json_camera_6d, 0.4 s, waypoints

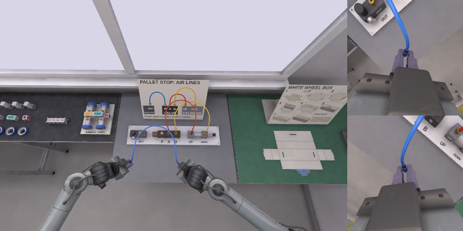R 41 267 800, -26 10 96, 69 -68 26, 13. L -236 254 805, 27 10 96, 66 71 -26, 13. Base. Head 0 69. Camera 1021, 0 -36 -93
{"right": {"position": [0.041, 0.267, 0.800], "rotation": [-0.678, -0.727, -0.109, 0.687, -0.680, 0.257], "gripper": 0.013}, "left": {"position": [-0.236, 0.254, 0.805], "rotation": [0.702, -0.702, -0.121, 0.660, 0.705, -0.260], "gripper": 0.013}, "base": [0.000, 0.000, 0.000], "head": [0.001, 1.200]}

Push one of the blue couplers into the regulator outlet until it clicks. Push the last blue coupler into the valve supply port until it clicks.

{"right": {"position": [-0.053, 0.181, 0.823], "rotation": [-0.378, -0.802, -0.463, 0.843, -0.504, 0.186], "gripper": 0.000}, "left": {"position": [-0.222, 0.177, 0.824], "rotation": [0.389, -0.794, -0.467, 0.832, 0.521, -0.192], "gripper": 0.000}, "base": [0.000, 0.000, 0.000], "head": [-0.001, 1.199]}
